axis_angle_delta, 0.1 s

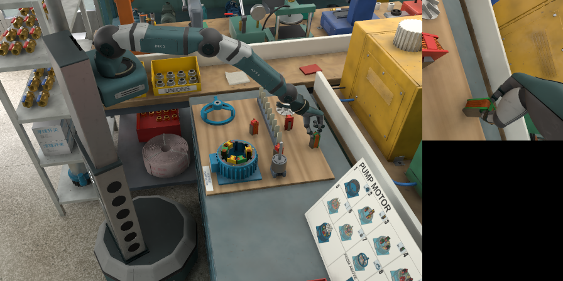R 681 -442 79, -4 -41 -91, 99 -11 0, 9, tips 15 29 124, 16 60 125, 7 45 64. Base. Camera -249 -1209 1113, 36 64 -68, 85 -52 -4

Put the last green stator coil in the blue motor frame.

position: 0.0 0.2 2.4; rotation: 0.45 -0.75 0.48 0.2; gripper: 0.0; thumb: 0.3 3.4 -1.5; index: 0.6 -3.2 -1.7; middle: 0.0 0.0 0.0
base: 0.0 0.0 0.0
